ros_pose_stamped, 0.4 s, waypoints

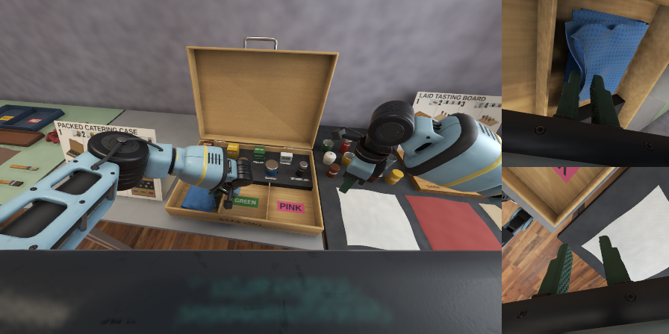R 379 -280 1035, 0 0 -100, 79 -62 0, 33. L 463 152 856, 16 58 -80, 11 79 60, 14. Base. Head 0 49. Camera 93 0 1437, 66 0 -75, 0 -100 0
right_pose: {position: {x: 0.3794, y: -0.2802, z: 1.0351}, orientation: {x: 0.899, y: 0.437, z: -0.002, w: 0.002}}
right_gripper: {position: 0.0330}
left_pose: {position: {x: 0.4631, y: 0.1520, z: 0.8565}, orientation: {x: 0.079, y: 0.944, z: 0.314, w: 0.059}}
left_gripper: {position: 0.0137}
base: {forward: 0.0000, left: 0.0000, turn_left: 0.000}
head: {pan: 0.002, tilt: 0.851}

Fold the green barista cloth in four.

right_pose: {position: {x: 0.3794, y: -0.2802, z: 1.0351}, orientation: {x: 0.899, y: 0.438, z: -0.002, w: 0.002}}
left_pose: {position: {x: 0.4616, y: 0.1416, z: 0.8766}, orientation: {x: 0.078, y: 0.944, z: 0.315, w: 0.059}}
left_gripper: {position: 0.0147}
base: {forward: -0.0001, left: -0.0002, turn_left: 0.000}
